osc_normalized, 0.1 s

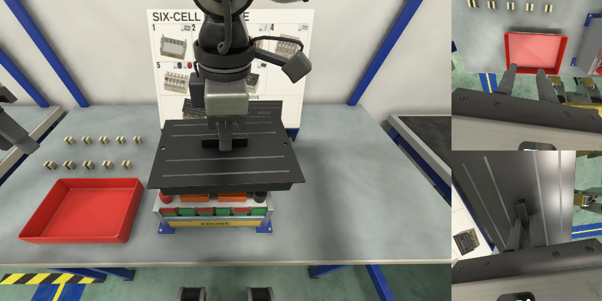R 337 1 208, 0 0 -100, -100 -5 0, 12. L 319 343 217, 0 0 -100, -17 -99 0, 36. Base. Head 0 49. Camera 118 0 429, 66 0 -75, 0 -100 0

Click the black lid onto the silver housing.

[-0.001, 0.027, -0.038, 0.002, -0.014, -0.017, 0.99, 0.000, 0.000, 0.000, 0.000, 0.000, 0.000, 0.35, 0.000, 0.000, 0.000, 0.000, 0.000]
